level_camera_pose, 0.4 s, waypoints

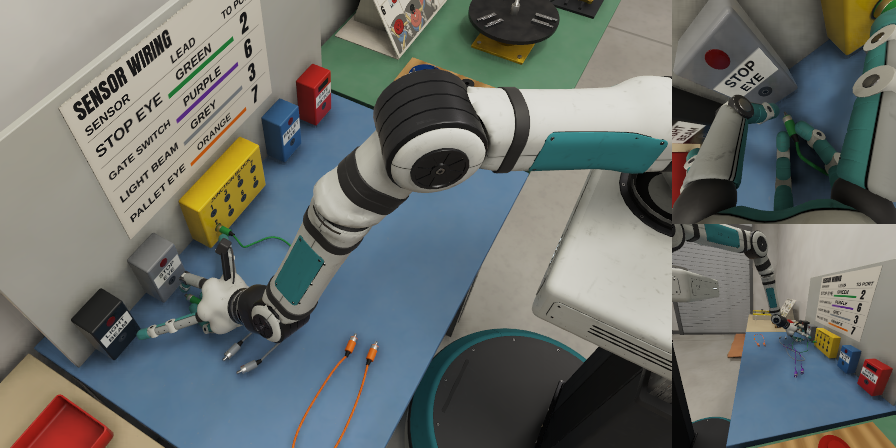R -266 930 493, -70 57 42, 49 82 -29, 28, tips 0 -23 146, 112 -36 130, 14 16 145, -13 16 145, -112 -36 130. Base. Camera 958, -1 82 58, 100 1 0
R434732373430557542549582471028t500500500i500500500m500500500r500500500l500500500 B500500500

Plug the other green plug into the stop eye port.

R433734373429557542549582471012t500509497i490503509m495497498r505494497l510503508
